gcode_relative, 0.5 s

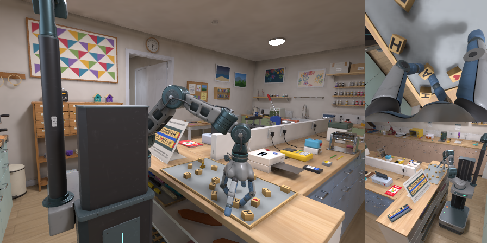R -377 -390 36, 0 0 -100, -92 -38 0, 20, tips 0 -19 157, 119 0 143, 0 20 157, -119 0 143. Base. Camera -773 177 417, 79 -59 -13, -60 -80 3

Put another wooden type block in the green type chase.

G91 G1 X14.0 Y1.2 Z54.0 A0.3 B-0.3 C3.8 S5.5
M100 (index) -4.7 0.0 4.1
M100 (ring) 4.7 0.0 4.1
